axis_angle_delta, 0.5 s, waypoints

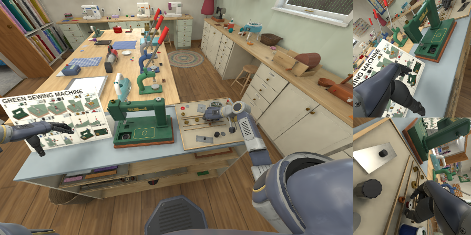R 550 -319 23, 43 -14 -89, 31 95 0, 19, tips 15 23 125, 15 70 126, 6 44 74, -10 40 66, -21 39 59. L 448 435 174, 0 0 -100, -79 62 0, 96, tips 15 12 123, 21 -106 124, 4 -106 125, -13 -107 122, -28 -104 102. Base. Head -11 50. Camera 109 -15 625, 63 -13 -76, -20 -98 0

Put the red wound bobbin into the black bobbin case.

right position: 0.0 0.0 0.0; rotation: -0.27 0.90 -0.35 0.3; gripper: 0.4; thumb: 0.0 1.1 0.0; index: 0.0 -1.0 0.0; middle: 0.0 0.0 0.0; ring: 0.0 0.0 0.0; little: 0.0 0.0 0.0
left position: 0.0 0.0 0.0; rotation: 0.13 0.51 0.85 0.7
base: 0.0 0.0 0.0
